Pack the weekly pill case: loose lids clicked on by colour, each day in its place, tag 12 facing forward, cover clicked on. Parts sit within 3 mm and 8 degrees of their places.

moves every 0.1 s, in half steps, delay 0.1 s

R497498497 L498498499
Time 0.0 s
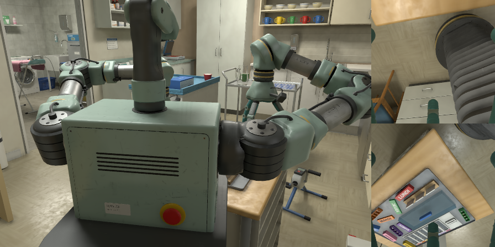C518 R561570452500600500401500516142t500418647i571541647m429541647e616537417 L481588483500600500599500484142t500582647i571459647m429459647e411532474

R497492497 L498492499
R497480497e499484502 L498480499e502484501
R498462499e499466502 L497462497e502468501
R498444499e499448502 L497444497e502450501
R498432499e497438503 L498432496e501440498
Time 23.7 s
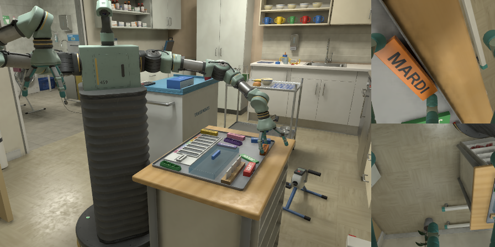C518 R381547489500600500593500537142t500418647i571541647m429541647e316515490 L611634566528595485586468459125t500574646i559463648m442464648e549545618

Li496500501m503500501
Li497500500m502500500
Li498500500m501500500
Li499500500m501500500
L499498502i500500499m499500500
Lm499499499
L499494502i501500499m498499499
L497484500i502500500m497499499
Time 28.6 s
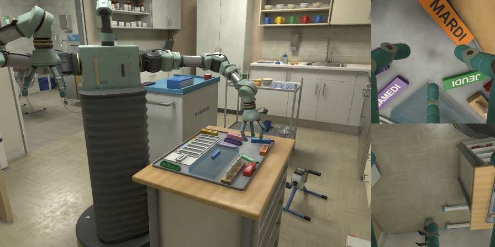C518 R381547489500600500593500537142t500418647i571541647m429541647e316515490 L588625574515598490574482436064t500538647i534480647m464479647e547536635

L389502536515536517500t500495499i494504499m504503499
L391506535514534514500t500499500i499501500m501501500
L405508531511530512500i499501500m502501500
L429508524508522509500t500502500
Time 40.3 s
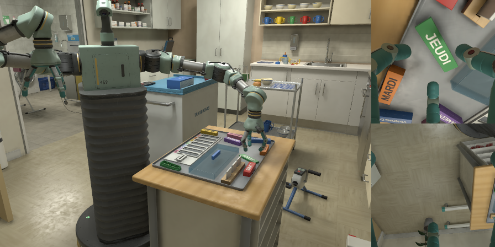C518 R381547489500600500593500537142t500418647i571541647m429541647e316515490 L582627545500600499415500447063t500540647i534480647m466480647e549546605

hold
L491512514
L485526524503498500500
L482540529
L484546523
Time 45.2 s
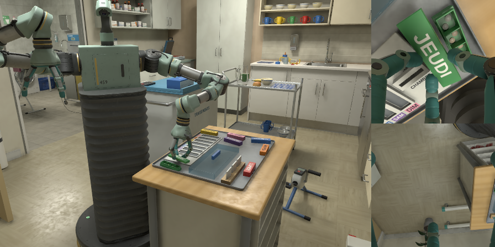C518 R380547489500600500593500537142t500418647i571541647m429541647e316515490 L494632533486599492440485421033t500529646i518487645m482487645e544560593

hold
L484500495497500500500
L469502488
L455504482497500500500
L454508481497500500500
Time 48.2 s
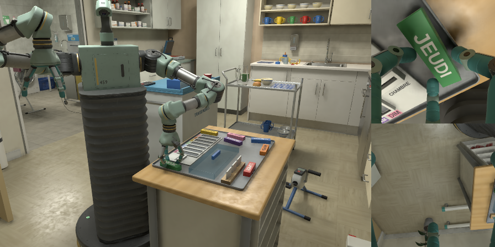C518 R380547489500600500593500537142t500418647i571541647m429541647e316515490 L484638529499600498439498421053t500535646i529483646m471483646e537565575

hold
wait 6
L499490502
L499474502
L498466496493500505500
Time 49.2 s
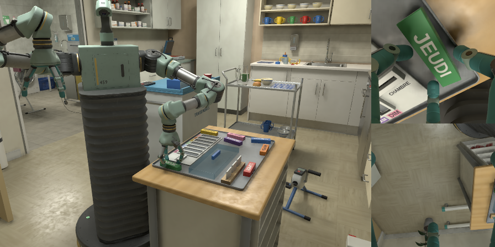C518 R380547489500600500593500537142t500418647i571541647m429541647e316515490 L484637529499600499439498421058t500537646i532482646m468482646e537565575

L497468485483500512500
L497478475474498520500m501500500
L497484469468498523500
L497494475472498521500
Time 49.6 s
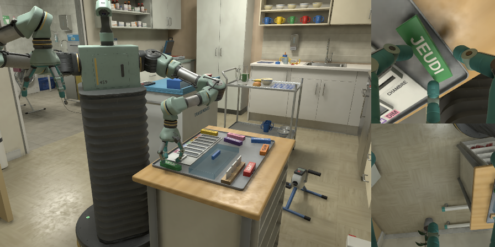C518 R380547489500600500593500537142t500418647i571541647m429541647e316515490 L483633526492599489440487421057t500537646i532482646m468482646e539564578

L498504483
L499516494
L500524497496500502500
L499526502
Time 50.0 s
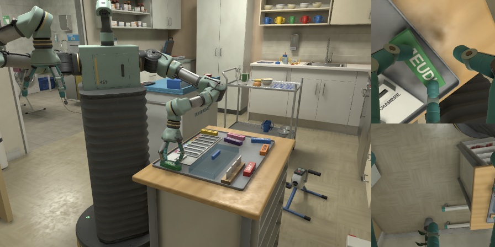C518 R380547489500600500593500537142t500418647i571541647m429541647e316515490 L483634522485597480442475423057t500537646i532482646m469482646e540566585

L499528502
L499530502i499499501m500499501
Lm500498502
Li499498502
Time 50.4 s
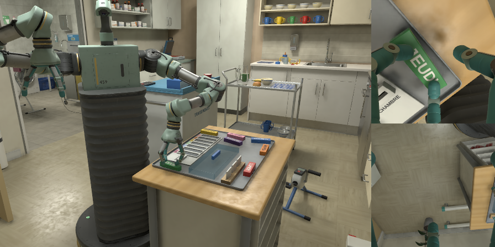C518 R380547489500600500593500537142t500418647i571541647m429541647e316515490 L483635523485597479441474423057t500537646i532483645m468484644e540567585

Lm500497503
Li499497503m500496504
hold
L497524500i499496503m501496504
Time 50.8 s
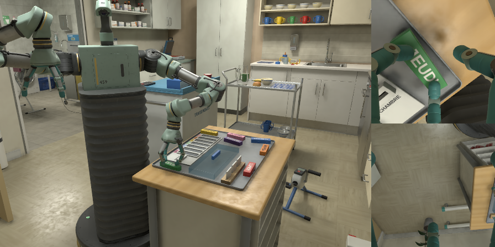C518 R380547489500600500593500537142t500418647i571541647m429541647e316515490 L483634522486597479441475423056t500537646i532483645m468484645e540567585

L499508502i500496503m501495504
L499492502
L497480503
L497468503
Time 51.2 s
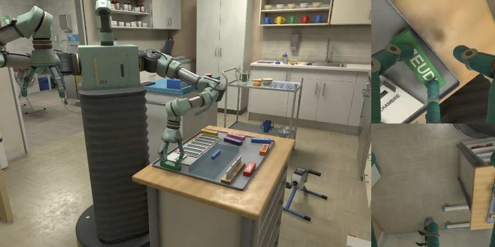C518 R380548488500600500593500537142t500418647i571541647m429541647e316515490 L483633522485597480441475423057t500537646i531481648m468482648e540566584

L499454504i500500499
L499446504t500502500i502501498m498501498
L500456500499500502500t500511501i510497499m490497498
L500472497497500503500t500519500i517492499m483493498
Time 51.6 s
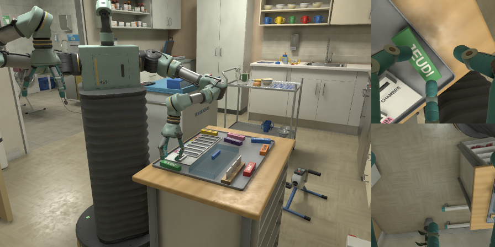C518 R380547489500600500593500537142t500418647i571541647m429541647e316515490 L483627522485597479442474423060t500538646i532480647m468479648e541564585

L502486494t500525500i522488500m478489499
L502494494496500502500t500527499i524486499m476487499
Lt500521500i521488499m479488499
L501498496496500502500t500515500i514492499
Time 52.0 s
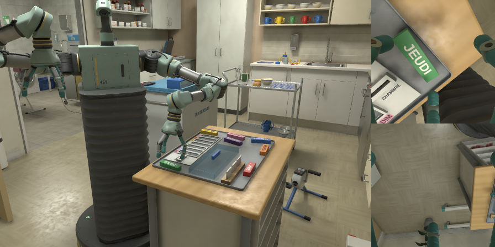C518 R380547489500600500593500537142t500418647i571541647m429541647e316515490 L483625521484596478442472424116t500567647i557467647m443467647e542562585

L501496496t500507500
L502496494497500503500
L502496494
L502498494496500502500
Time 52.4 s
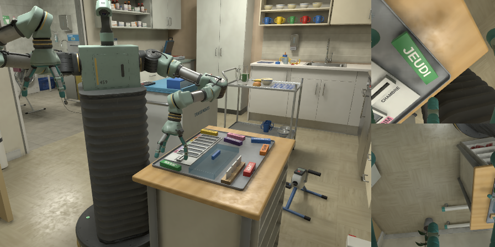C518 R380547489500600500593500537142t500418647i571541647m429541647e316515490 L484624520482595476442470424138t500577647i567461646m434462646e542562586

L501498496496500502500
L503498497
L503496497497500503500
L503496497497500503500
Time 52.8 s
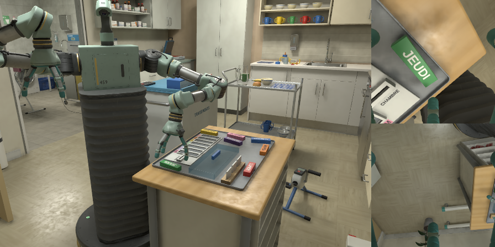C518 R380547489500600500593500537142t500418647i571541647m429541647e316515490 L484624519481595474443468424138t500577647i567461646m434462646e542562586

L501496496
L501498496496500502500
L502498494
L502498494496500502500
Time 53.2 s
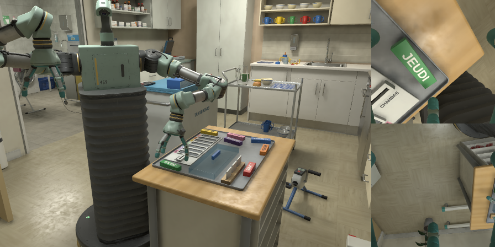C518 R380547489500600500593500537142t500418647i571541647m429541647e316515490 L484624518480594473443466425138t500577647i567461646m434462646e542563587

hold
L501498496
L501498496499500502500
hold
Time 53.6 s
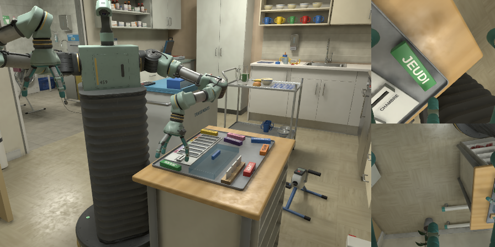C518 R380547489500600500593500537142t500418647i571541647m429541647e316515490 L485624517479594472443465425138t500577647i567461646m434462646e542563587

L500498500499500502500
hold
hold
hold
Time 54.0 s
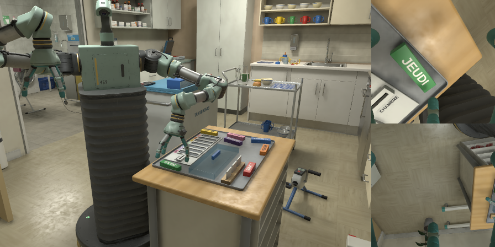C518 R380547489500600500593500537142t500418647i571541647m429541647e316515490 L485624517479593471444464426138t500577647i567461646m434462646e542563587

L486508511
L474522520
L470536522500502500500
L475542518
L484542510
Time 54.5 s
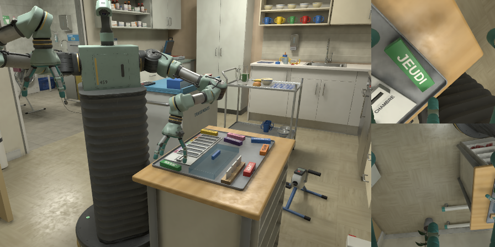C518 R380547489500600500593500537142t500418647i571541647m429541647e316515490 L482627519478593472443464426138t500577647i567461646m434462646e541565588

L491540505t500495500i496502500m504502500
L496532502t500490500i493504500m507504500
L499522502t500496501i494503502m506503502
Lt500500499i498501500m502501500
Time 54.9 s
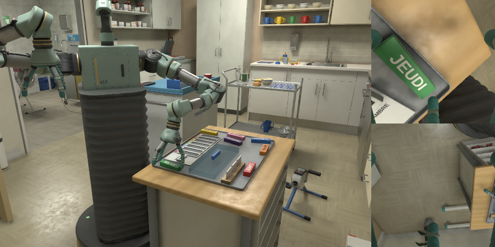C518 R380547489500600500593500537142t500418647i571541647m429541647e316515490 L480634520478593472443464426130t500573647i563463647m437464647e539569588

Lt500500499i496502500m504502500
Lt500498499i498502499m502501499
L500498503t500496500i497502499m503502499
Lt500498501i499500500m501500500
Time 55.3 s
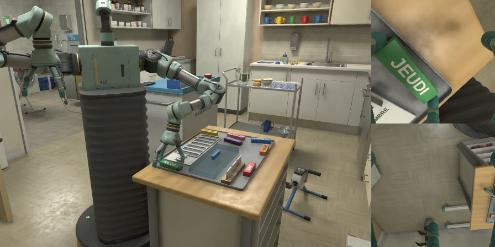C518 R380547489500600500593500537142t500418647i571541647m429541647e316515490 L480636520478593472443464426122t500570646i560466647m441466647e539570588

Lt500497501i494503501m506503501
Lt500494501i489505502m510506502
L499496502t500492501i486507502m513507502
L499484502i487506502
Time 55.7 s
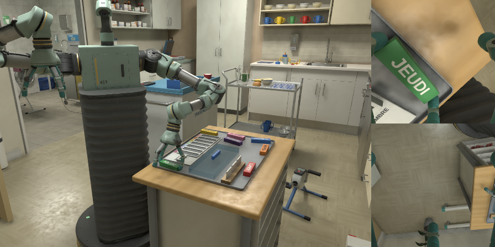C518 R380547489500600500593500537142t500418647i571541647m429541647e316515490 L480636520478593472443464426118t500566647i559467647m442467647e539570588

L500470503
L511454509
L525444520498498499500t500505499i499497500m501496500
L548448542501496498500t500506499i499496499m501496499
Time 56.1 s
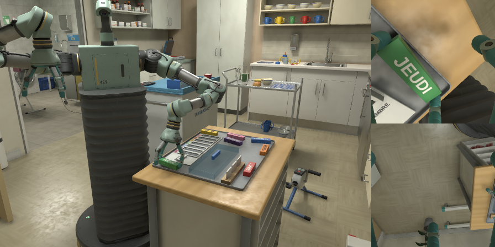C518 R380547489500600500593500537142t500418647i571541647m429541647e316515490 L480632520478593472443464426111t500560648i558471647m442471647e540568588

L569458564504496495500t500505499i499495499m502495499
L587474581505494494500i497497499
L591488592505494494500
L588498597505494494500m503500500
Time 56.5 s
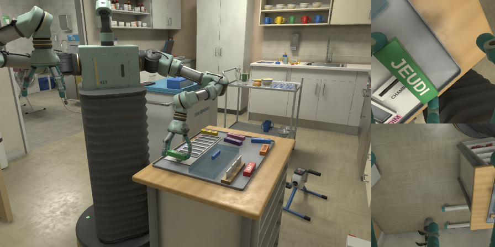C518 R380547489500600500593500537142t500418647i571541647m429541647e316515490 L490625528481594472444466424119t500566647i559466646m441465646e545560599

L585500602505494494500i496500501m504501501
L578500604505494494500i496501501
L572500608505492494500m505501501
L567500608505492494500i495502501m505502501
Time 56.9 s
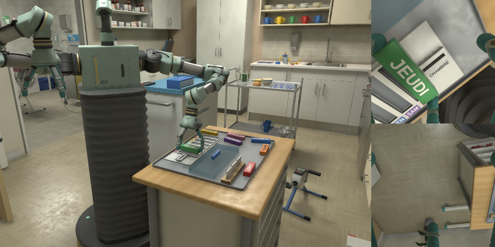C518 R381547489500600500593500537142t500418647i571541647m429541647e316515490 L505625544485595474446470421120t500566647i559465646m441465646e548551618

L560500613505492494500i495502501
L555502617505494494500i495503501m506502501
L548504619505494494500i494503501m506502501
L541508618505494494500m506502501
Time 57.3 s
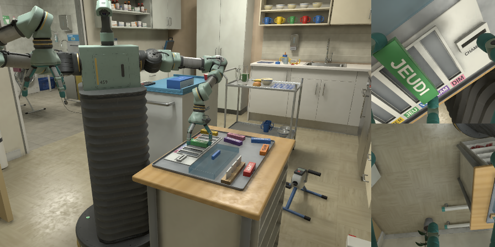C518 R381547489500600500593500537142t500418647i571541647m429541647e316515490 L516626562489596476448474418119t500566647i559466646m441466646e547539635

L533510612505494494500m506502501e475438562
L525510590504494495500e478456549
L515508564i493502501m507502501e484472533
L508504535501498498500
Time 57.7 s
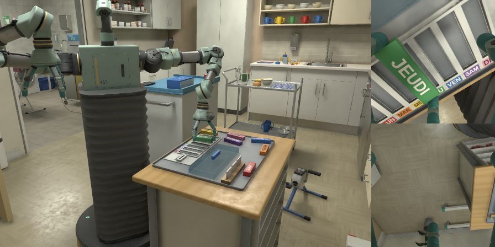C518 R381547489500600500593500537142t500418647i571541647m429541647e316515490 L522628581493597478450478416118t500566647i559467646m441466646e543527647

L502502517m507502501
Li492502501
Lm508502501
hold
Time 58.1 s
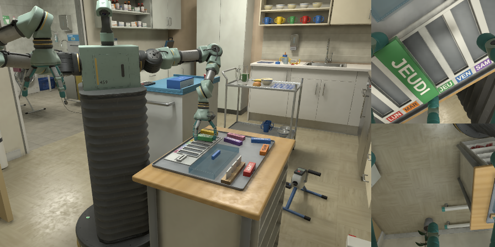C518 R381547489500600500593500537142t500418647i571541647m429541647e316515490 L524629585494597479451478416118t500566647i558467646m441467646e541525649

hold
Li491501502
Lm509502501
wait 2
L487500494501500498500i491502501
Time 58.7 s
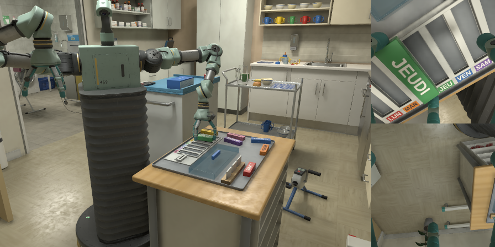C518 R381547489500600500593500537142t500418647i571541647m429541647e316515490 L524629585494598479451479416117t500566647i558467647m442467646e541525649

L476504488503498497500m510502501
L468510482i490502501
L470516480504498495500i490502500
L477520487
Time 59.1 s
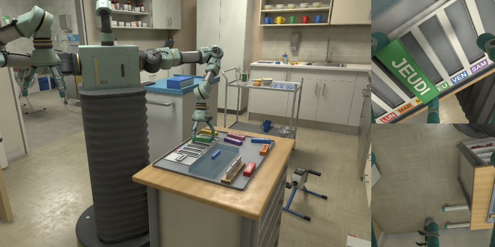C518 R381547489500600500593500537142t500418647i571541647m429541647e316515490 L520630583495598480451480415117t500566647i558467647m442467646e543528647

L485522493m511502501
L493518499
L494510501i490501501
L493504499
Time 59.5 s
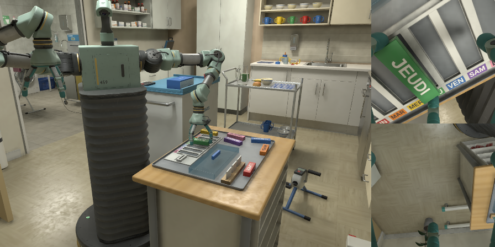C518 R381547489500600500593500537142t500418647i571541647m429541647e316515490 L518634582497598481451482415117t500566647i558467646m442467646e544532643

L488500498499500502500i489501501
L490500500496500505500m512502501
L495500503491500511500
L499502507487500516500
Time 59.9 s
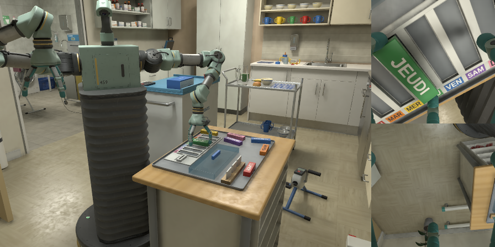C518 R381547489500600500593500537142t500418647i571541647m429541647e316515490 L517634581495598480451480415117t500566647i559466646m443467646e544533642

L504502508483500517500i487502502
L504502508486500514500i486502502
L504502508488500511500
L502500504i485503502
